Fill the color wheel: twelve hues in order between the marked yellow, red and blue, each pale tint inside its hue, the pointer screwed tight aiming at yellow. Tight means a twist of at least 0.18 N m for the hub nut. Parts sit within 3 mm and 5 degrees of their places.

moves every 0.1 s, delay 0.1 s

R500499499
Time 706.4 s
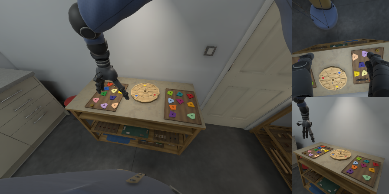C545 R451597355500600500406500535152t500408677i515590678m485590678e547465320

B501503500
B503510501
B506519503
B509528504
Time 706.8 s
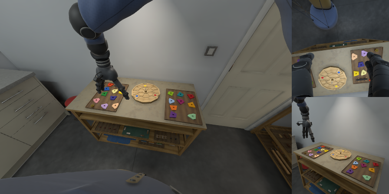C545 R451597356499600500406499535152t500408677i515590678m485590678e547465320

B511537504
B513545505
B516551507
B518557508
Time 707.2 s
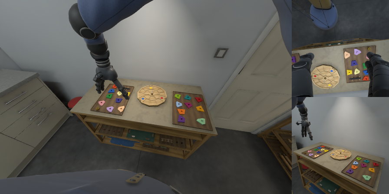C545 R451597356500600500406500535152t500408677i515590678m485590678e549465318

B518561508
B519564508
B520565508
B520565508
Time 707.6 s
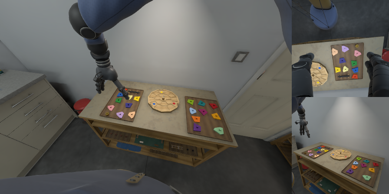C545 R451597355500600500406500535152t500408677i515590678m485590678e547465320

B519563508
B518559507
B516554507
B514548506
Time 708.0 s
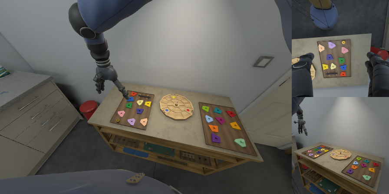C545 R451597355500600500406500535152t500408677i515590678m485590678e548465319

B513541505
B510533504
B507524503
B505514502
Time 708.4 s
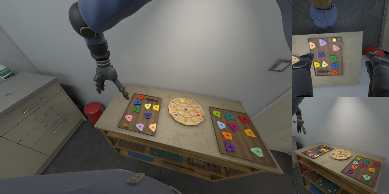C545 R452597355500600500406500535152t500408677i515590678m485590678e550465318

hold
hold
hold
hold
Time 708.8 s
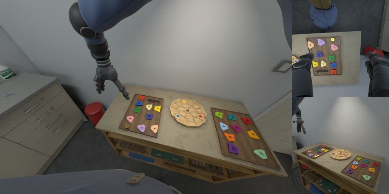C545 R452597355500600500406500535152t500408677i515590678m485590678e548465319

hold
hold
hold
hold
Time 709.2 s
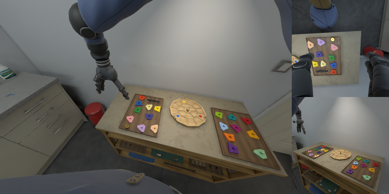C545 R451597355500600500406500535152t500408677i515590678m485590678e547465319

hold
hold
hold
hold
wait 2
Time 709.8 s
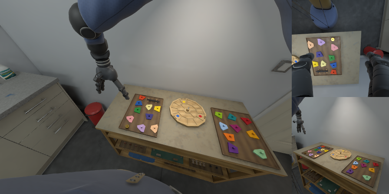C545 R451597355500600500406500535152t500408677i515590678m485590678e547465320

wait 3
R502501500t500506500i500494500m500494500
R505503501t500512500i500488500m500488500
R510505503t500511500i500489500m500489500
R514507505t500509499i500490499m500490499
R519510507t500507499i500490499m500490499
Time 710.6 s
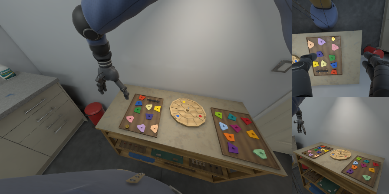C545 R454599356500600500406500535138t500419677i515579679m485579679e549466320

R523513508t500506500i500489500m500489500
R527516509t500506500i500488500m500488500e519507506
R530517510t500507500i500487500m500487500e519507505
R529517510t500508500i500488500m500488500e519508505
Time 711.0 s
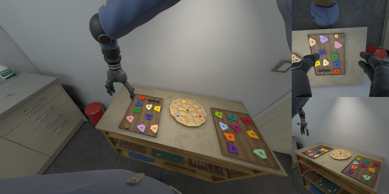C545 R463605360500600500406500535117t500427677i515566678m485566678e556468323

R528517511t500508500i500488500m500488500
R528518511t500508500i500488500m500488500
R528519512t500509500i500488500m500488500
R528518512t500510500i500488500m500488500
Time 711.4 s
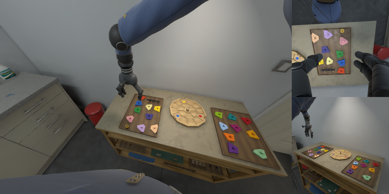C545 R476613365499600500406500535092t500437677i515551678m485551678e565472325

R527517512t500510500i500488500m500488500e515508504
R527516512t500510500i500488500m500488500
R527517511t500511500i500488500m500488500
R526518511t500512500i500489500m500489500
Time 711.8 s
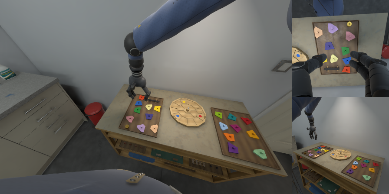C545 R490622372499600500406500535062t500450677i515535678m485535678e574477327

R526517510t500512500i500495500m500495500
R526518510t500512500i500496500m500496500
R525519510t500512500e512511504
R525519510t500502499i500497499m500497499
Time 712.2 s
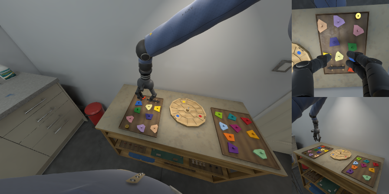C545 R502631377499600500406500535039t500465677i515527678m485527678e581482329

R525518510t500508497i500491498m500491498
R525519511t500502500i500499500m500499500
R525519511t500510498i500495499m500495499
R524519510t500500501i500504501m500504501e511513505
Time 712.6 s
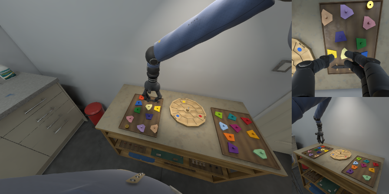C545 R512638381499600500406500535027t500472675i515522677m485522677e586486330

R523520508t500500501e511514505
R520520508501499500500e517523507
R517520507e521530508
R511517505e514525507
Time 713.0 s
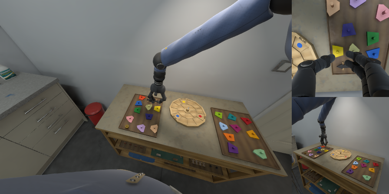C545 R523649386499600500406499534030t500473676i515525678m485525678e595496333

R506514502e504517506
R501508501e500510505
R499504500
R499501499
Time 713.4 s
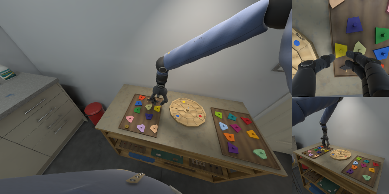C545 R526654387499600500406499534030t500473676i515525678m485525678e596500334

hold
hold
hold
hold
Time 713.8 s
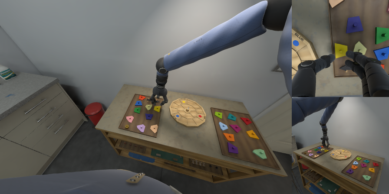C545 R526655387499600500406499534030t500473676i515525678m485525678e596501335

hold
hold
R497498499
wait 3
R499500500
R499502499
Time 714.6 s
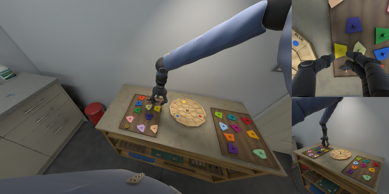C545 R525655387499600500406499534030t500473676i515525678m485525678e596501335

R499504499500500499500
R499504499
R499504499
R500505498
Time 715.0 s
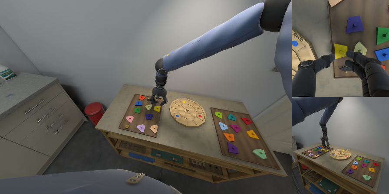C545 R526657387500600500406500534030t500473676i515525678m485525678e595502335

R500505498
R499505499
R499505499
R499505499
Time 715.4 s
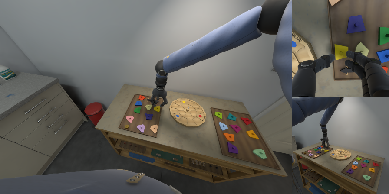C545 R526659386500600500406500534030t500473676i515525678m485525678e595504336

R500504499e504511502
R500504498e506513502
R500504498e506513503
R500504498e505512503
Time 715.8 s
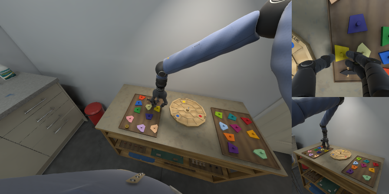C545 R526661386500600500406500534030t500473676i515525678m485525678e597507337

R499506498e504513503
R499505499e502511503
R499504500
R499505500
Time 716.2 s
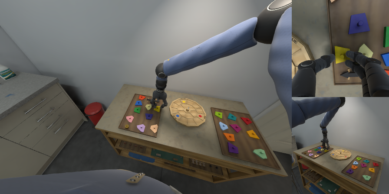C545 R527664386500600500406500534030t500473676i515525678m485525678e599511337

R498505499
R498504499
R499503499
R499502499
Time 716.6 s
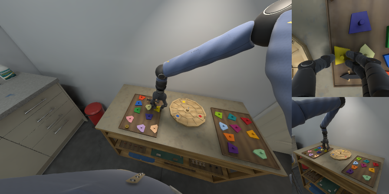C545 R526666385500600500406500534030t500473676i515525678m485525678e599513338

hold
hold
hold
Rt500505500i500496500m500496500
hold
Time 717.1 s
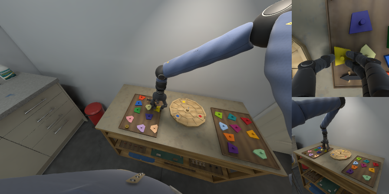C545 R526667385500600500406500534030t500473676i515525678m485525678e599513338

Rt500505500i500495500m500495500
Rt500505500i500495500m500495500
Rt500505500i500496500m500496500
Rt500505500i500495500m500495500
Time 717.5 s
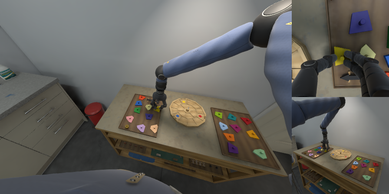C545 R526667385500600500406500534017t500480676i515519678m485519678e599513338

Rt500505500i500495500m500495500
Rt500505500i500495500m500495500
Rt500505500i500495500m500495500
Rt500499500i500495500m500495500
